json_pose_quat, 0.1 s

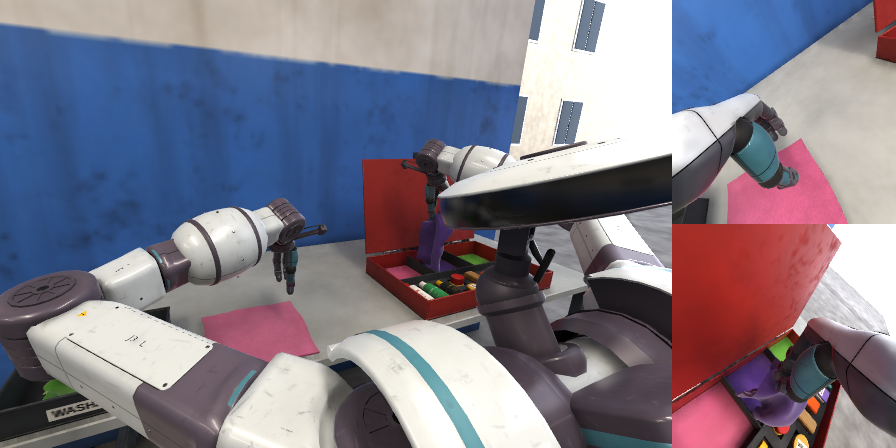R 856 -481 1072, 0 0 -100, 40 -92 0, 0, tips 20 41 152, 30 52 151, 4 61 155. L 785 115 932, 0 -4 -100, -100 6 0, 65, tips 21 -15 154, 30 -101 155, 6 -100 155. Base. Camera -59 343 1361, 87 -40 -28, -41 -91 2
{"right": {"position": [0.856, -0.481, 1.072], "rotation": [0.001, 0.979, 0.205, -0.002], "gripper": 0.000, "thumb": [0.020, 0.041, 0.152], "index": [0.030, 0.052, 0.151], "middle": [0.004, 0.061, 0.155]}, "left": {"position": [0.785, 0.115, 0.932], "rotation": [0.013, 0.686, -0.728, 0.013], "gripper": 0.065, "thumb": [0.021, -0.015, 0.154], "index": [0.030, -0.101, 0.155], "middle": [0.006, -0.100, 0.155]}, "base": [0.000, 0.000, 0.000]}

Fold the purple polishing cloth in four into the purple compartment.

{"right": {"position": [0.850, -0.465, 1.100], "rotation": [0.001, 0.966, 0.259, 0.000], "thumb": [0.024, 0.065, 0.144], "index": [0.028, 0.043, 0.147], "middle": [0.006, 0.052, 0.149]}, "left": {"rotation": [0.013, 0.686, -0.728, 0.012], "thumb": [0.021, -0.014, 0.153], "middle": [0.006, -0.101, 0.155]}}
